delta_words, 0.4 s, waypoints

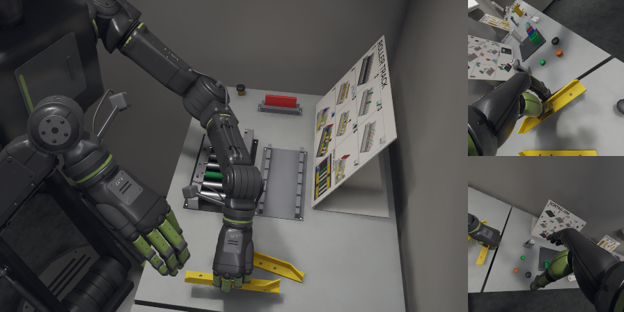R -120 619 457, 0 100 0, 89 0 -47, 96, tips 15 -12 123, 21 106 124, 4 106 125, -13 107 122, -28 104 102. L -9 926 580, 0 100 0, 16 0 99, 0, tips 15 -39 125, 24 -54 125, 7 -53 126, -10 -40 63, -21 -39 57. Base. Camera 991, 1 70 72, 100 -1 0

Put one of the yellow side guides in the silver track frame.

R away 1 tipaway 0 L right 10 up 28 away 100 tipaway 1 cw 25 close 1t501492498i499503499m500505498r500500496l500500497 B500500500
